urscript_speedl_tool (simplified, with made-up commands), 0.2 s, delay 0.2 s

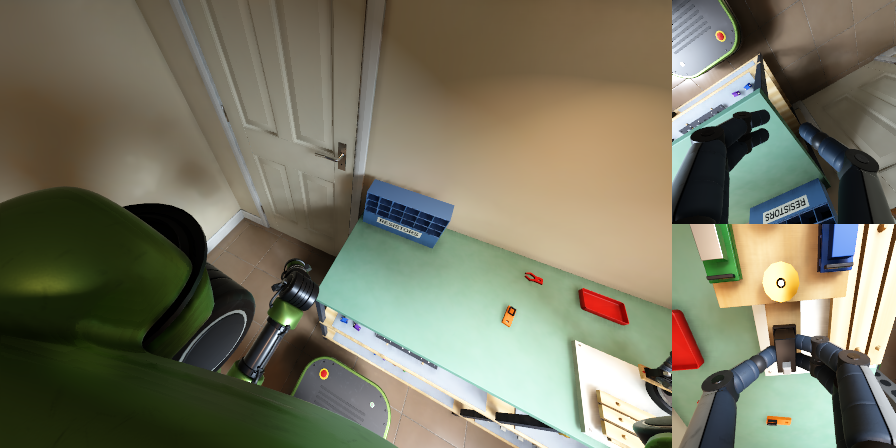R 893 729 45, -2 100 0, -46 -1 -89, 14, tips 0 -14 144, 12 17 146, -12 17 146. L -109 734 322, 6 97 25, -47 -19 86, 32, tips 0 26 145, 12 -24 146, -12 -24 146. Base. Camera 1655, 0 79 61, 100 0 0

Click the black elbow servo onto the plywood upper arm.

right: speedl(in_tool([0.000, 0.000, 0.000, 0.00, 0.00, 0.00]), a=5)
right: rq_move(218)
right: set_thumb([0.000, -0.145, 0.071])
right: set_index([0.000, 0.112, 0.041])
right: set_middle([0.000, 0.122, 0.045])
left: speedl(in_tool([0.000, 0.000, 0.000, 0.00, 0.00, 0.00]), a=5)
left: rq_move(190)
left: set_thumb([0.000, 0.000, 0.000])
left: set_index([0.000, 0.000, 0.000])
left: set_middle([0.000, 0.000, 0.000])
set_base([0.000, 0.000, 0.00])
